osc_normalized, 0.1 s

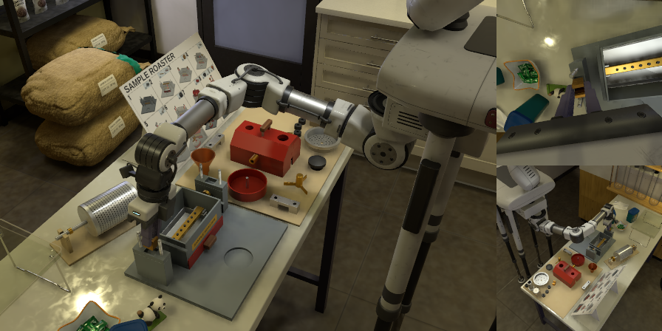R 597 457 140, 9 14 -99, 12 -98 -13, 19. Base. Camera -4 982 947, 43 -66 -62, -84 -55 0

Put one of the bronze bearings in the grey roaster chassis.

[0.001, 0.005, -0.017, 0.006, 0.004, 0.007, 0.99, 0.000, 0.000, 0.000]
